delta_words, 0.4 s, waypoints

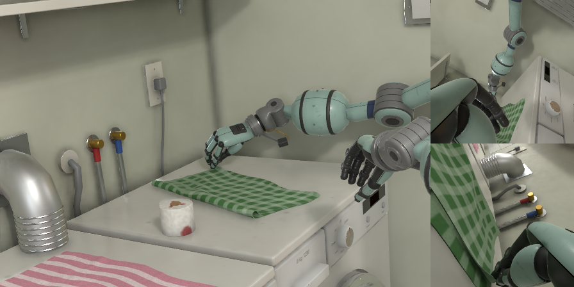R -52 478 1729, -57 76 30, -75 -34 -57, 0, tips 13 49 124, 22 49 125, 4 50 126, -13 47 122. L 219 376 1110, -38 81 44, -15 41 -90, 25, tips 15 -27 124, 21 -67 125, 4 -66 125, -13 -67 122. Camera 501, -2 24 97, 99 10 0

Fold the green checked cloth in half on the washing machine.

R left 7 up 28 near 22 tipnear 14 tipleft 4t507534481i496478489m501487493r500500500 L right 0 open 1t500500500i500499500m500500500
